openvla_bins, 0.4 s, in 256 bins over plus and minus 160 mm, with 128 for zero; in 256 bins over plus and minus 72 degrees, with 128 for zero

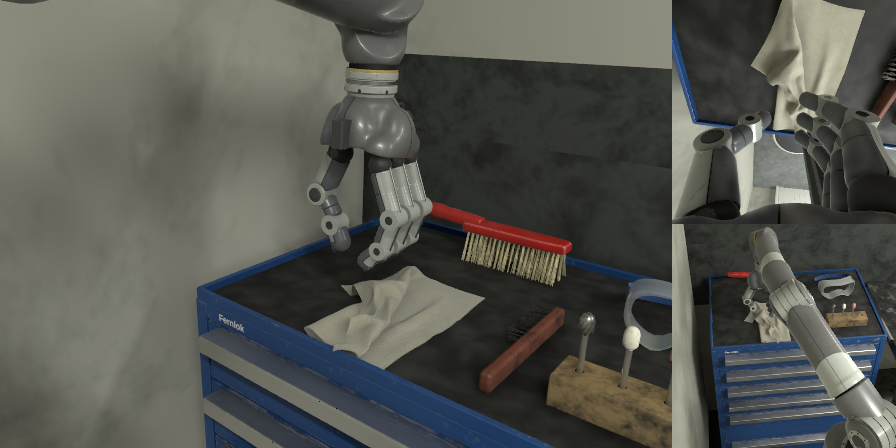R 31 19 744, -5 95 30, 82 21 -53, 34, tips 0 -30 176, 30 28 178, 0 28 178, -30 27 178. Camera 1321, 1 -95 -32

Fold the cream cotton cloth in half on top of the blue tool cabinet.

125 123 160 130 127 124 57 128 128 128 128 128 128 128 128 128 128 128 128
